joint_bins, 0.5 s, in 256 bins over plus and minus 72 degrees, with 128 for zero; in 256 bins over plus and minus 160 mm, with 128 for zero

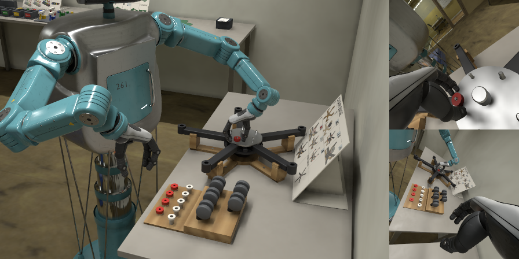R joints 61 57 -31 85 99 -96 -51, 473 -345 370, 0 0 -100, 26 97 0, 46, tips 15 16 125, 23 77 125, 6 77 126. L joints 54 58 -74 80 101 -92 -131, 342 364 108, 0 0 -100, 86 51 0, 37, tips 15 -21 125, 24 -73 126, 6 -72 125. Torso joints 389. Base. Camera 1116 -998 941, -52 72 -46, 80 59 2

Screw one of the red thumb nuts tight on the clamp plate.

128 128 128 128 128 128 128 122 128 128 128 128 128 128 128 128 128 104 159 136 153 155 201 199 64 128 123 128 128 135 128 128 132 128 128 128 128 128
